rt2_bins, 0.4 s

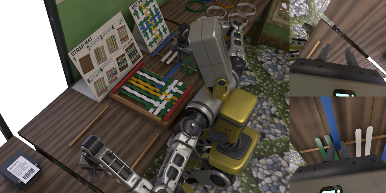R 358 -275 52, 0 0 -100, 100 3 0, 18. L 257 537 106, 0 0 -100, 88 48 0, 50. Base. Camera -202 878 1206, 38 -53 -76, -82 -58 0

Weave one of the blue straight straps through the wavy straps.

0 128 135 128 128 128 128 223 128 128 128 128 128 128 140 128 128 128
